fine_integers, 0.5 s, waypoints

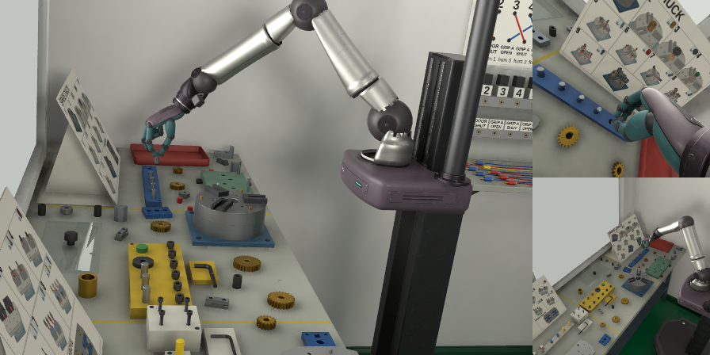R 619 -257 86, 0 0 -100, 100 0 0, 4, tips 15 39 123, 23 57 124, 6 58 124, -10 44 55, -22 42 51. Base. Camera 830 1627 631, -26 -92 -30, -97 23 11
61946,-25732,8577,22216,22205,-10,360,1508,3892,12301,2297,5720,12435,551,5783,12420,-1018,4354,5546,-2218,4204,5065,0,0,0

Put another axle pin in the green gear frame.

53517,-19198,10421,22215,22219,-2,0,1407,4793,12002,2297,5221,12235,547,5366,12171,-1031,4375,5527,-2138,4128,5053,0,0,0
